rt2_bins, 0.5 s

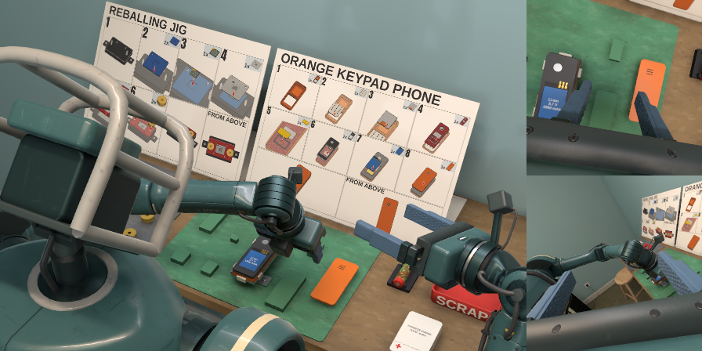R 364 -255 359, 24 97 -7, 90 -25 -35, 110. L 521 -41 73, 44 0 -90, 1 -100 0, 58. Camera -431 -522 1105, 67 39 -63, 49 -87 -1

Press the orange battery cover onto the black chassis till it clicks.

0 128 128 128 128 128 128 0 142 83 111 128 128 128 121
